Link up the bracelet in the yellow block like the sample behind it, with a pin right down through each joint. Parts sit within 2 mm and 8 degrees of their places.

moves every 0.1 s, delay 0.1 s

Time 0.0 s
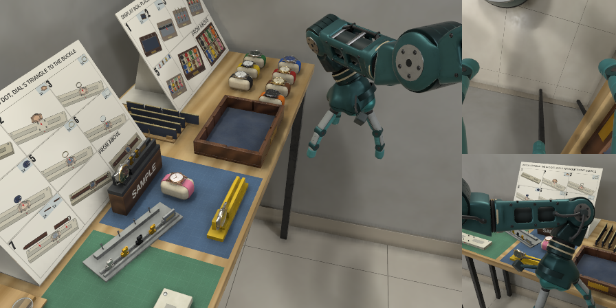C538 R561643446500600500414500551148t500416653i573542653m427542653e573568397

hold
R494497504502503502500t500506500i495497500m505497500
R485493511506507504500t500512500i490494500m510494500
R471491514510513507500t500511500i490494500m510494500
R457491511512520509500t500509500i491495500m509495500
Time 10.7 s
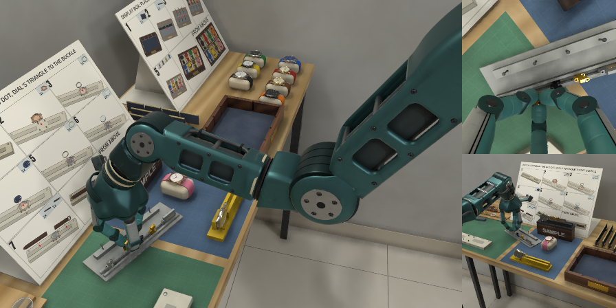C538 R453652383500600500600500505003t500490653i508505652m491505653e532597361

R532486521500495500500
R537488525499494500500
R540491527499494499500
R540494527500494499500
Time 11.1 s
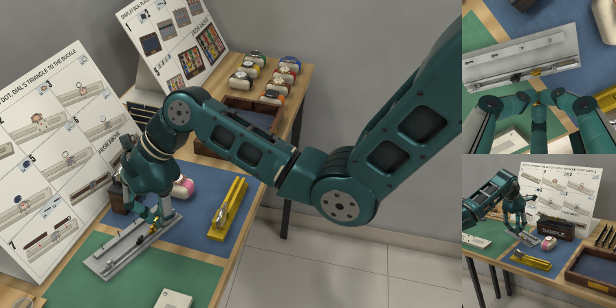C538 R467646393499600500599501513003t500490652i508505652m491505653e541600363

R539497526500493499500
R539499526500493499500
R539501525500494499500i498499499m504496497
R537502525500494500500
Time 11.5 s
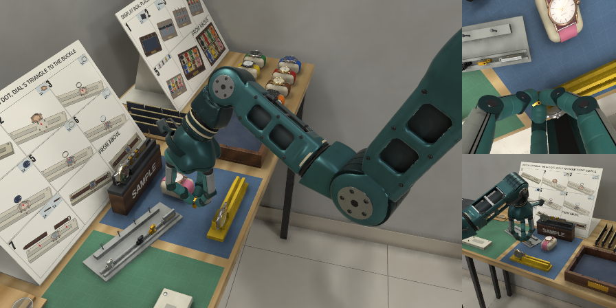C538 R484644404499600500597501523003t500490652i508505652m491505653e549602365

R532505521500495499500m504496497
R525509517500497499500m504496497
R516511510m504496497
R508510505m504496497
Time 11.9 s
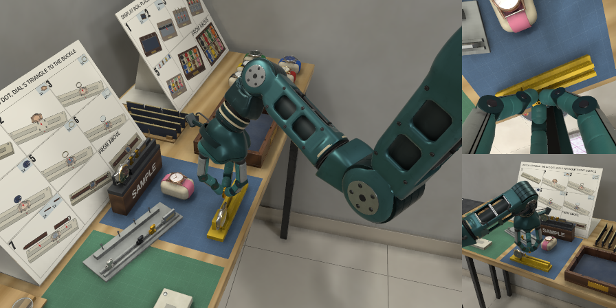C538 R497647413499600499596501529003t500490652i508505652m491505652e554603366

R503506502m504496497
Rm504496498
Rm504496498
Rm504496498
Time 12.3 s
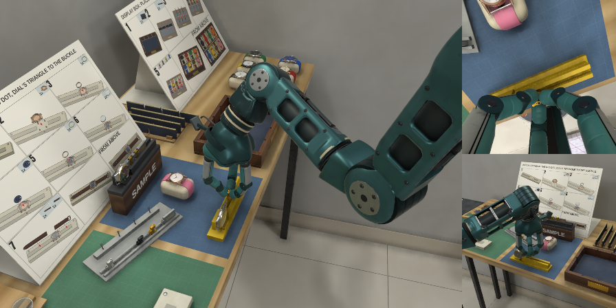C538 R498649413500600500596500529003t500490652i508505652m491505652e554603366

Rm504496497
R500503498m504496497
R500506496500499500500m504496497
R500505496i499499499m504496497
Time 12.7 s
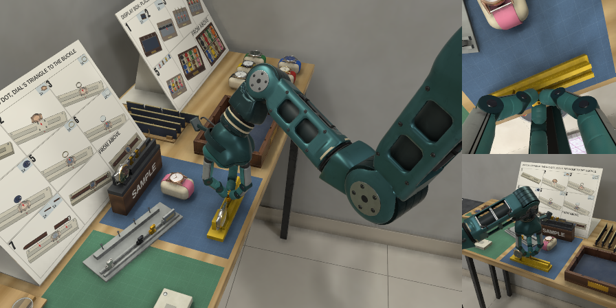C538 R499650413500600500596500529003t500490652i508505652m491505652e555603366

Rm504496498
Rm504496498
Rm504496498
Rm504496497
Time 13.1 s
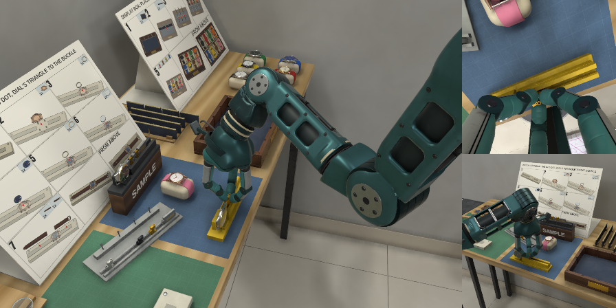C538 R498651412500600500596500530004t500490652i508505652m491505652e555603365

R499502500m504496497
R499503499m504496497
R500503499m504496498
R500502498m504496498
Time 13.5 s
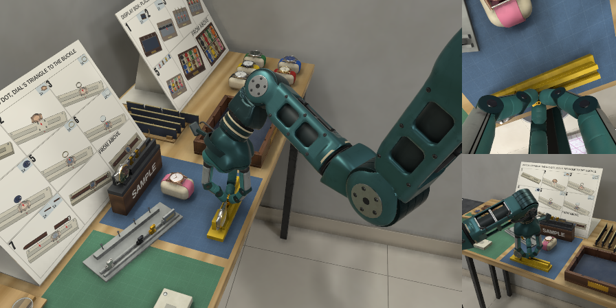C538 R498652412500600500596500530003t500490652i508505652m491505652e555603365

R499502497m504496498
R499501497m504496498
R499500497i499499500m504496498
R498500496m504496498
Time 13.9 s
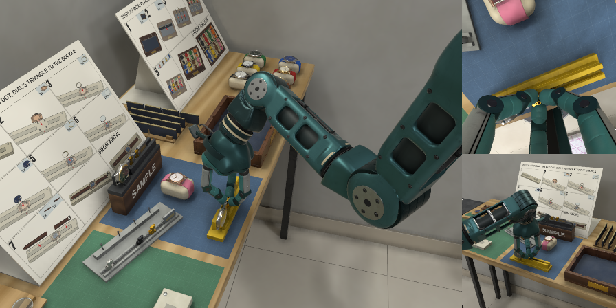C538 R498653411500600500596500530004t500490652i508505652m491505652e555604365

Rm504496497
Rm504496497
Ri498499499m504496498
Rm504496498
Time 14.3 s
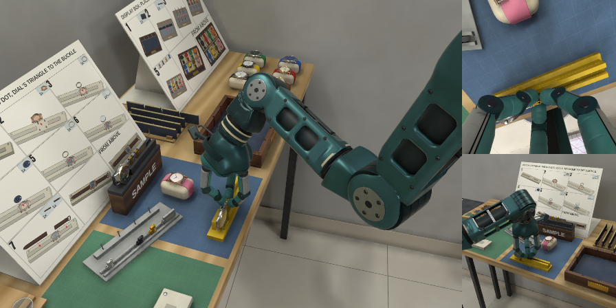C538 R498653410500600500596500530004t500490652i509505653m491505652e555604364

Rm504496498
Rm504496497
Rt500502499i499499499m502498498
Rt500501500i499500500m500500501
Rt500499500i501501500m499501500
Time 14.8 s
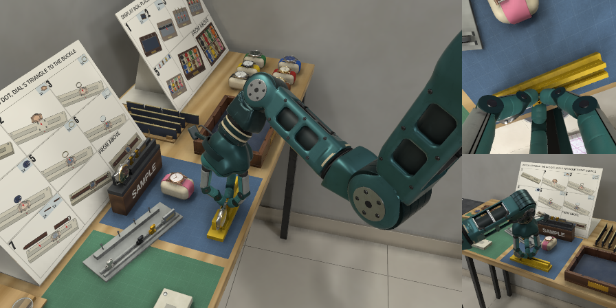C538 R498653410500600500596500530004t500490652i509505652m491505652e555604364

Rt500498500i502501500m499501500
Rt500497500i503501500m498501500
Rt500497500i503502500m498501500
Rt500496500i503502500m497502500
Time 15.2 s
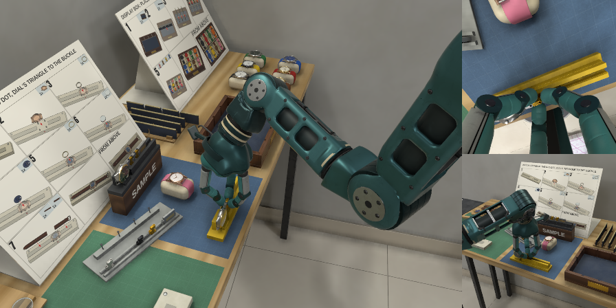C538 R497653410500600500596500530008t500488653i510506652m489506653e555604364

hold
hold
hold
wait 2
R500496500
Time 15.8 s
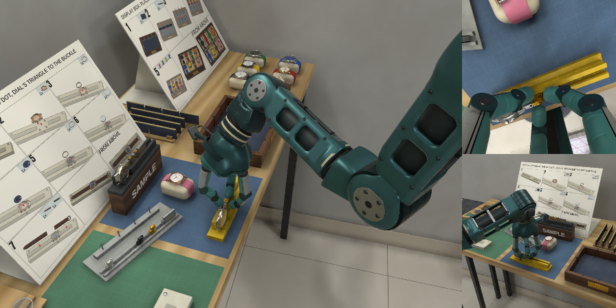C538 R497653410500600500596500530015t500484653i513508652m486508653e555604364

R501491499
R500485499
R496480497500501500500
R485476490500503500500
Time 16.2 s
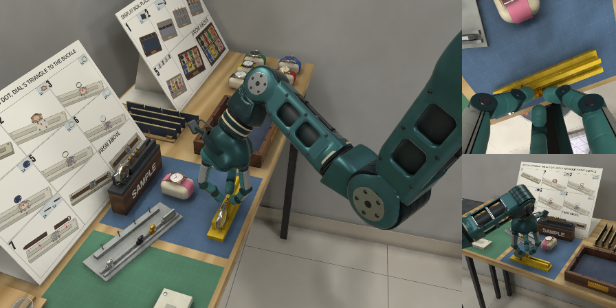C538 R498649410500600500596500530015t500484653i513508652m486508653e555604364

R473477482500505500500
R463485476500505500500
R458495473500506500500
R457502472500506500500
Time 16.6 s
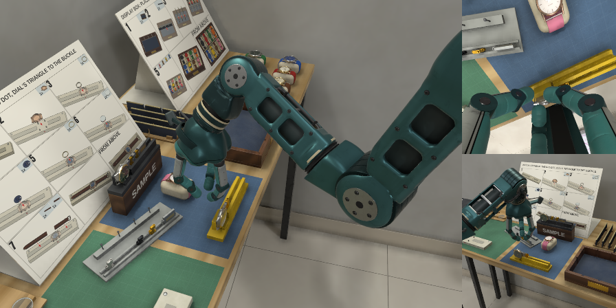C538 R487640403500600500597500524015t500484653i513508652m486508653e551603364

R458505472500506500500
R459506473500506501500
R459508473500506501500
R459509473500506501500
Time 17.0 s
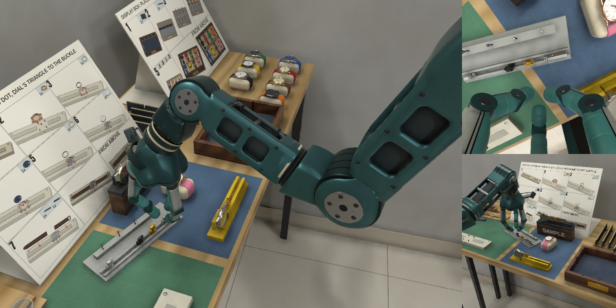C538 R467642390500600500599500514015t500484653i513508652m486508653e542601363

R459510473500506501500
R463511475500505501500
R469511478500503501500
R479511485
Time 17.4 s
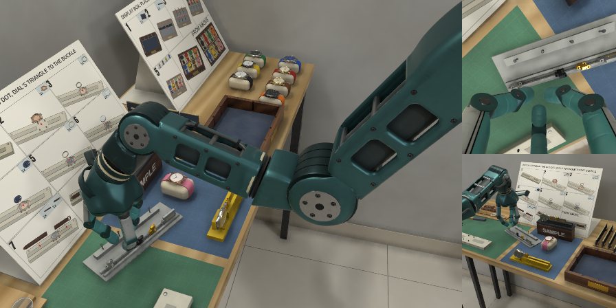C538 R452646379501600500600500506015t500484653i513508652m486508653e531597360

R487510491
R494506496
hold
hold
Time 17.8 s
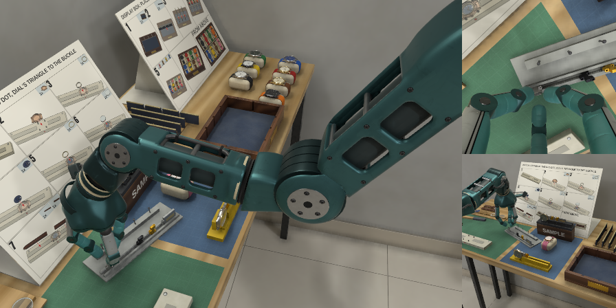C538 R445650375500600500600500505015t500484653i513508652m486508653e526595359

hold
R501504500
R501508499
R501510499
R500510500
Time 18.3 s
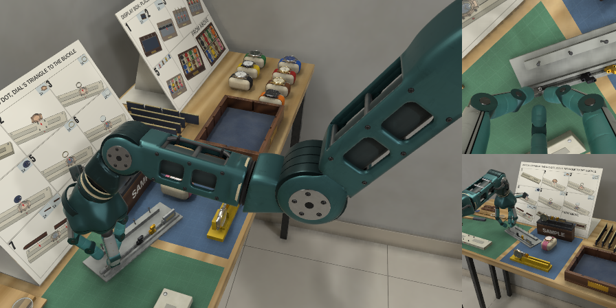C538 R445651375500600500600500505015t500484653i513508652m486508653e527595359

R500509500
R500506500
hold
hold
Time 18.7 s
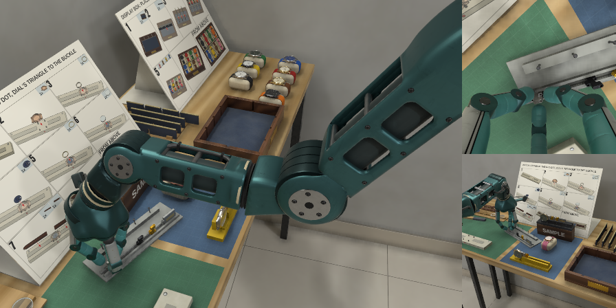C538 R445655375500600500600500505015t500484653i513508652m486508653e527595359

Rt500503500i498499500m503498500
Rt500505500i496498500m505497500
Rt500505500
Rt500505500i495497500m505497500
Rt500505500i495497500m506497499
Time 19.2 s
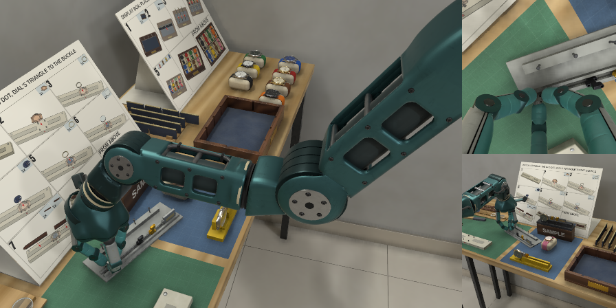C538 R445656375500600500600500505008t500488653i511506653m489506653e527595359

Rt500502499i497499499m504498498
Rt500503498i496497497m506497496
Rt500503497
Rm505497497
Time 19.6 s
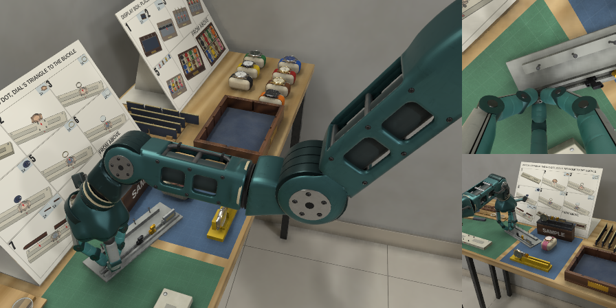C538 R445656375500600500600500505005t500489653i509505653m491505653e527595359

hold
hold
R500497500
R501494501
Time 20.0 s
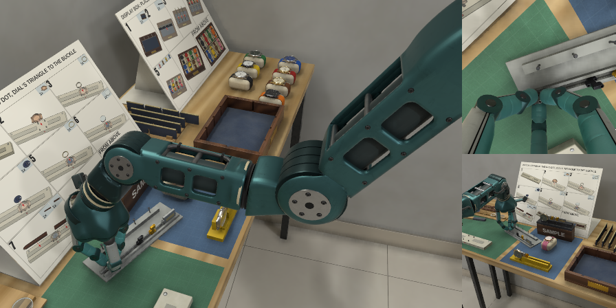C538 R445656375500600500600500505004t500489652i509505652m491505653e527595359

R505491503
R509489507
R516487512500499499500
R523485518500497499500
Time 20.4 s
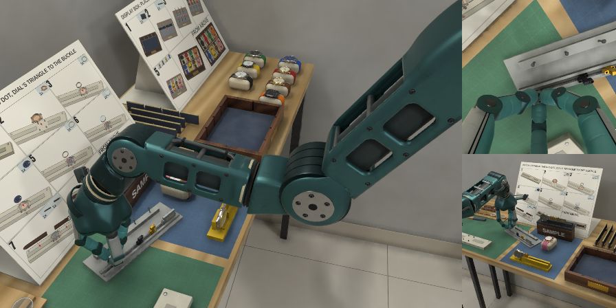C538 R447652376499600500600501505004t500490652i509505652m491505653e529596359

R531485524500496500500
R535485528500495500500
R538487528499494499500
R538490528500494499500
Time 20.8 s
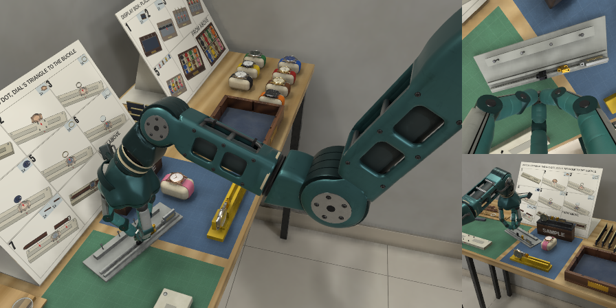C538 R457647384499600500600501510004t500490652i509505652m491505653e537599361

R538493528500494499500
R539496528500495499500
R540498530500495500500
R539500531500494500500
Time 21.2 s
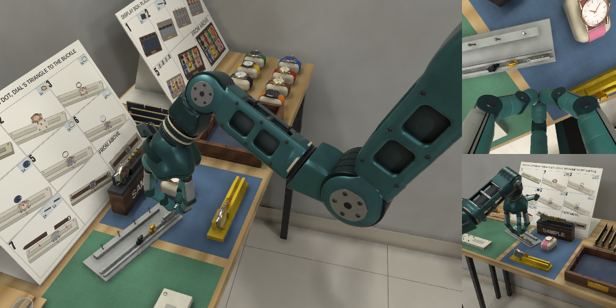C538 R476642398500600500598500519004t500490652i509505652m491505653e546602364

R539503531500494499500
R538506529500495499500
R531510523500496499500
R523513516
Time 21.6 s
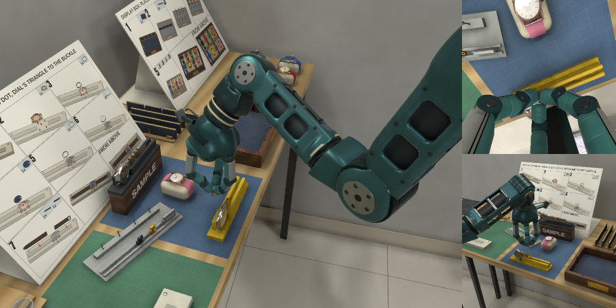C538 R493643411499600500596501527004t500490652i509505652m491505653e552602367

R514514509t500503499i497498498m504496497
R506512504m504496497
R502507501i498498498m504496497
Ri498498499m504496498
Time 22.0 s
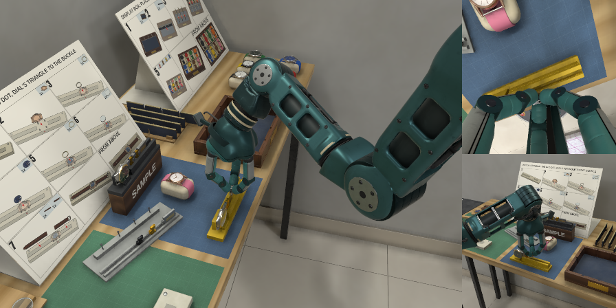C538 R500649416500600500596500529004t500490652i509505652m491505653e554603368

Ri498498499m504496498
Ri498498499m504496498
Ri498498498m504496497
Ri498498498m504496497
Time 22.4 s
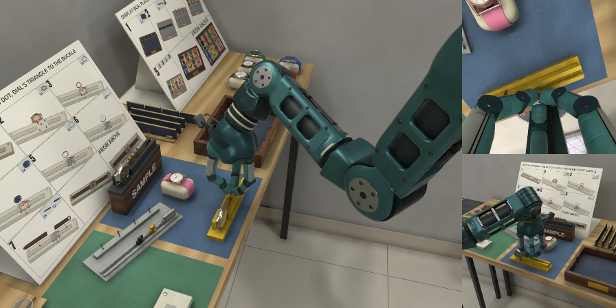C538 R500650416500600500596500529004t500490652i509505652m491505653e555603367

R498500500i498498498m504496497
R497501499i498498499m504496498
R497503498i498498499m504496497
R498505498i498498499m504496497
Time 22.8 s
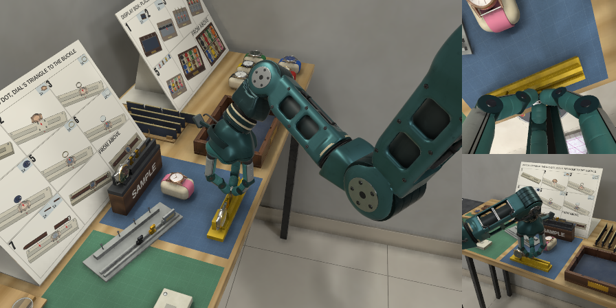C538 R500650416500600500596500529004t500490652i509505651m491505652e554603367

Ri498498499m504496497
R500502499i498498499m504496498
Ri498498499m504496498
R500500500i498498499m504496498
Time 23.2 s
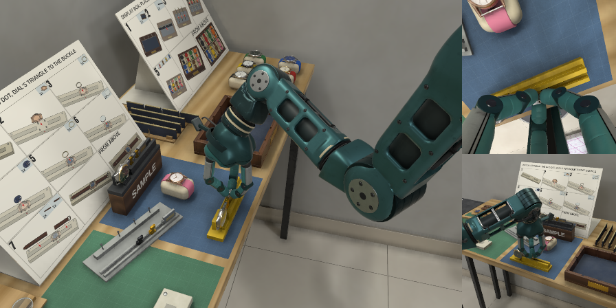C538 R499651415500600500596500529004t500490652i509505652m491505652e554603367

Ri498498499m504496497
R500500500i498498499m504496497
R500502499i498498499m504496497
R500502498i498498499m504496498
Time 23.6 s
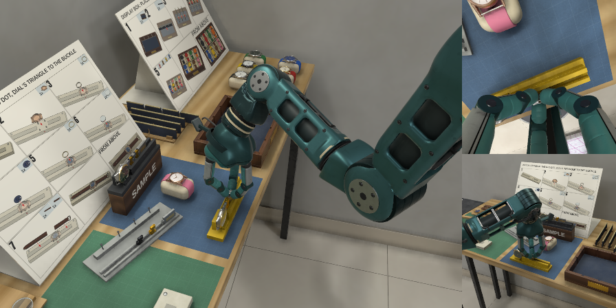C538 R499651415500600500596500529004t500490652i509505652m491505652e554603367

R499502498i498498499m504496498
R499501498i498498499m504496498
R499502497t500504498i498498499m504496498
R499501497i498498499m504496498
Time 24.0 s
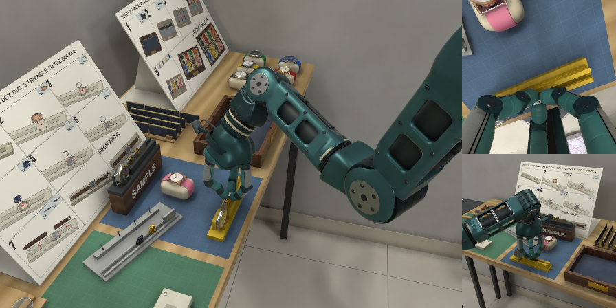C538 R499652414500600500596500529004t500490652i509505652m491505653e555603366

R498500496i498498499m504496497
R499500496i498498499m504496497
Ri498498499m504496497
Rt500503499i498498499m504496498
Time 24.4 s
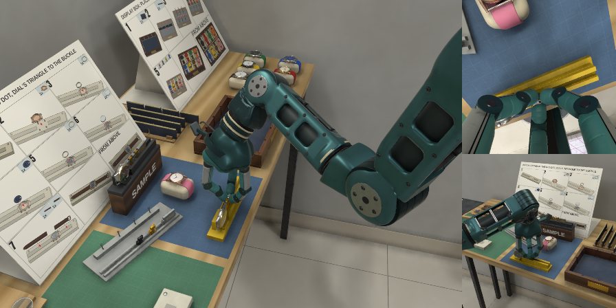C538 R498652413500600500596500529004t500490652i509505652m491505652e555603366

Ri498498499m504496498
Ri498498499m504496498
Rt500501499i499499499m502498499
R499500499t500500499i499500500m500500499
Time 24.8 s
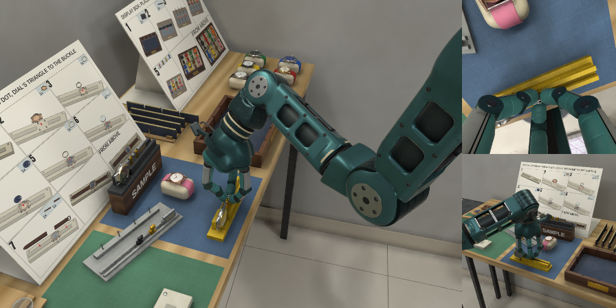C538 R498652413500600500596500529004t500490652i509505652m491505653e555603365

Rt500499500i501500500m499501500
Rt500498500i501501500m498501500
R500500499t500497500i502501500m498501500
Rt500497500i503501500m497501500
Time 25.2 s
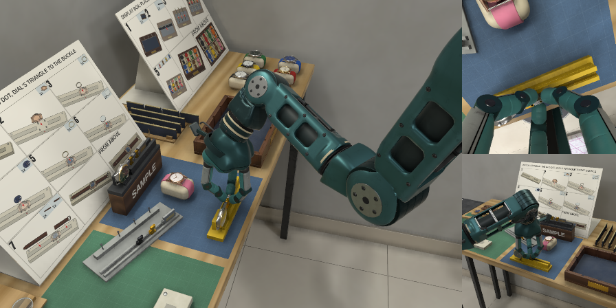C538 R498652413500600500596500529006t500489652i510506653m490506653e555603365

Rt500497500i503502500
Ri502501499
Rm499501500
hold
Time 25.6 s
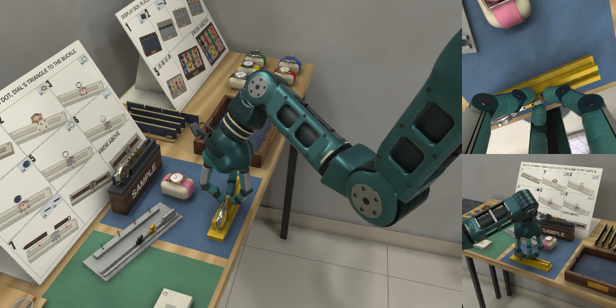C538 R498652412500600500596500529013t500485652i513508653m487507653e555603365

hold
Ri500500501
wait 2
R500496500t500499500
R499492500
R498487500
R494484498500502500500
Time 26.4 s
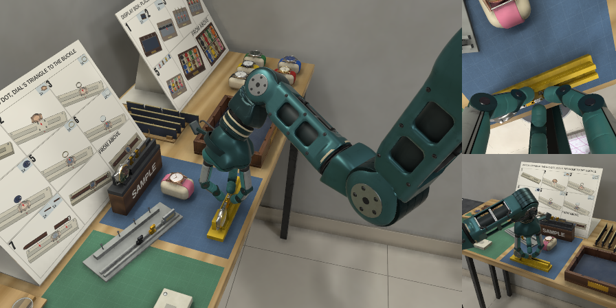C538 R498651412500600500596500529015t500484652i514508653m487508653e555603366

R481486491500505500500
R468490484500507500500
R460496481500508500500
R458502480500508500500
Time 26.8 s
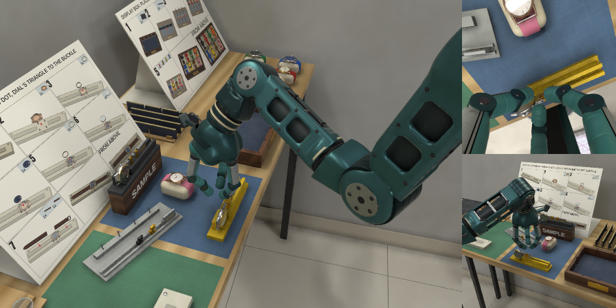C538 R491645409500600500597500523015t500484652i514508653m487508653e551603366

R458505480500508500500
R459506480500508501500
R463507482500508501500
R468507485500507501500
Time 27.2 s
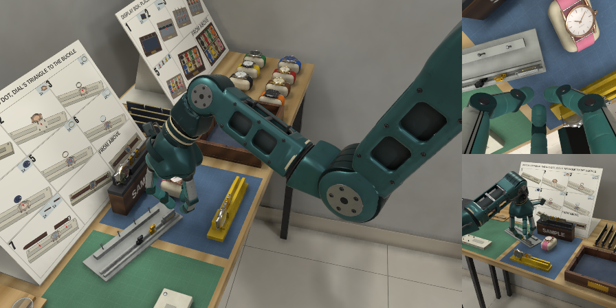C538 R475646401501600500599499513015t500484652i514508653m487508653e543601365

R477507489
R486507493
R494505497
R499502499
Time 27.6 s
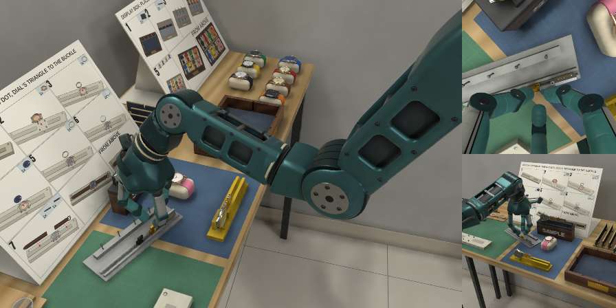C538 R462650395500600500600500505015t500484652i514508653m487508653e537599365

hold
hold
R500504501
R500508501
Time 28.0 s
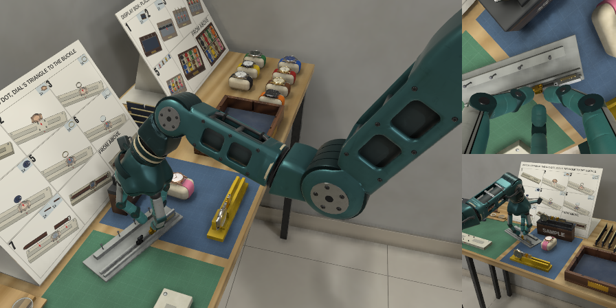C538 R462650395500600500600500505015t500484652i514508653m487508653e537599365

R500511500
R500511500
R500508500
R499505500
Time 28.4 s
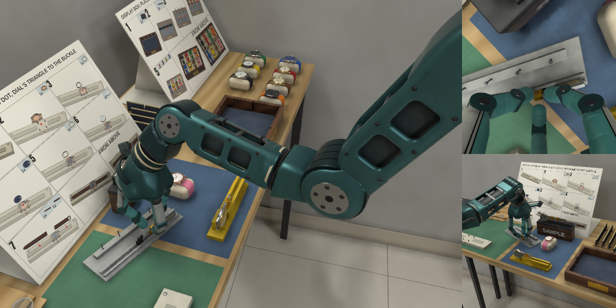C538 R461654395500600500600500505015t500484652i514508653m487508653e537599365

hold
hold
R500500500
Rt500504501i495497500m505497500
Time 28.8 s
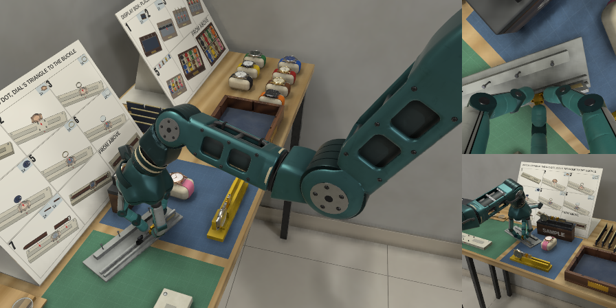C538 R461656395500600500600500505015t500484652i513508653m487508653e537599365

hold
Rt500505500
Rt500506499i495497499m505497499
Rt500503499i498499499m502499499
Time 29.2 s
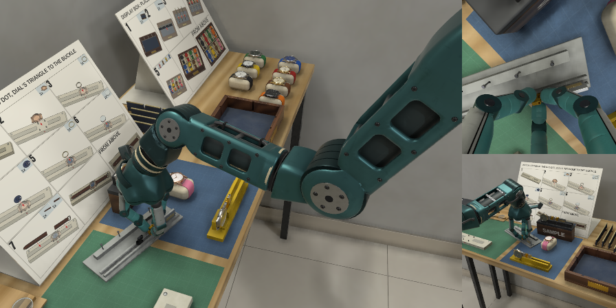C538 R461656395500600500600500505007t500488653i509505653m490506653e537599365

Rt500504498i495497497m506497497
Rt500503498
hold
hold
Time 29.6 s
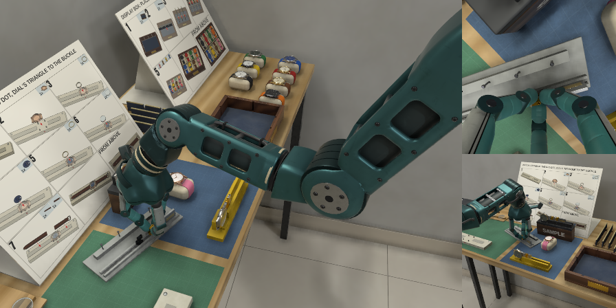C538 R461656395500600500600500505004t500489653i508505652m491505653e537599365

R500497501
R501494501
R504490502
R508488504
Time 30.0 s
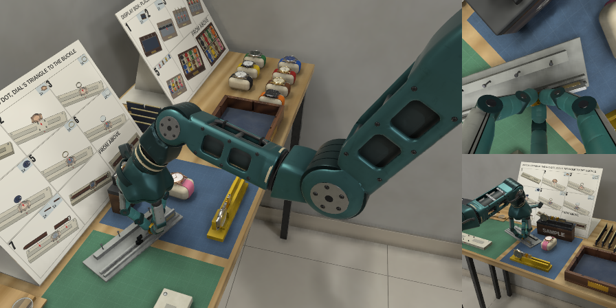C538 R461655395500600500600500505003t500489652i508504652m491505653e537599365

R515485509500497500500
R523483514500495500500
R532483519500493499500
R537486522500492499500
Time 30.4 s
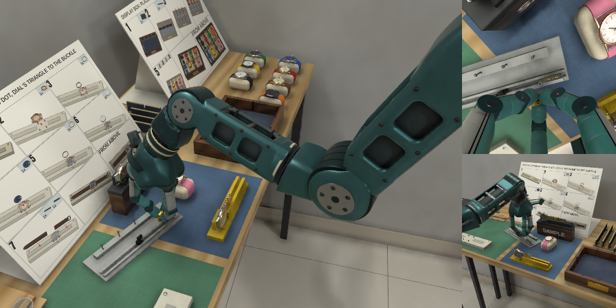C538 R468648399499600500600501509003t500489652i508504652m491505653e541600365

R539490524499492500500
R540495525499493500500i497499499
R540500524500493499500
R539504522500492499500
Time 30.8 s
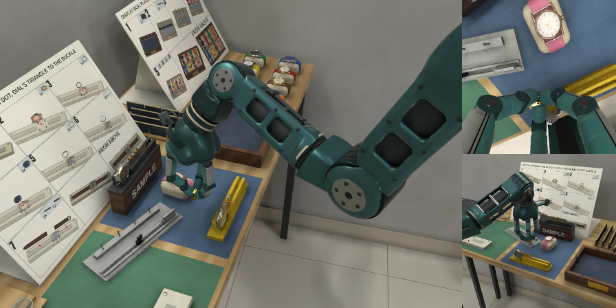C538 R484644409499600499598501520003t500489652i508504652m491505653e548601368

R532508518500494499500
R524511514500496499500i496499498m506497497
R514512509
R507511504i496499498
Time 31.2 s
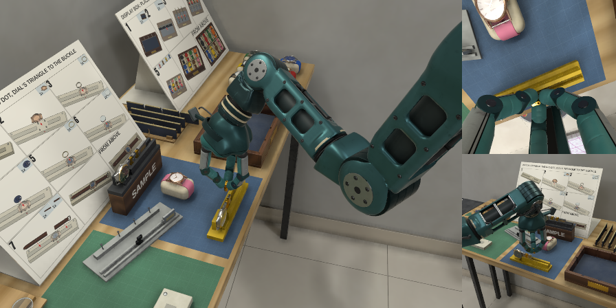C538 R497646416499600500596501528003t500489652i508505652m491505653e553602369

R502507502i497499499
Ri497500499
Ri497500499
Rt500502499i496499498
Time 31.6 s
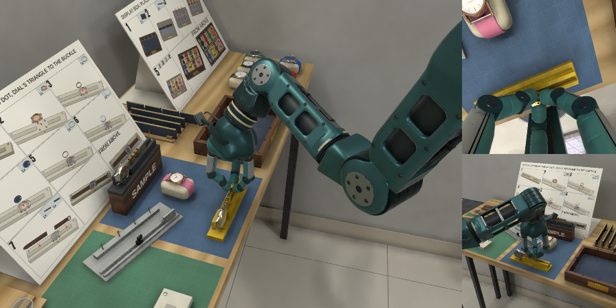C538 R500650418500600500596500529003t500489652i508505653m491505653e554602370

Ri496499498
Ri496499498
R500500499i497500499
R500501498i497500499
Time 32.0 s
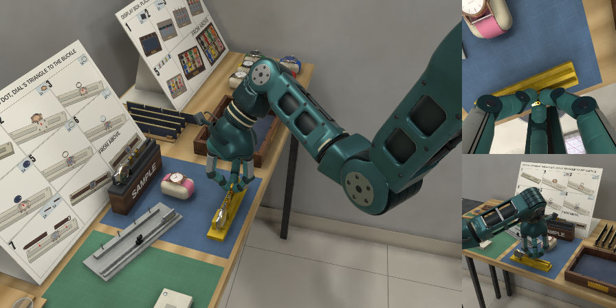C538 R500650418500600500596500529003t500489652i508504652m491505653e554602370

R501502498i497500499
R501504499i497500499
R500504499i497500499
Ri497500499
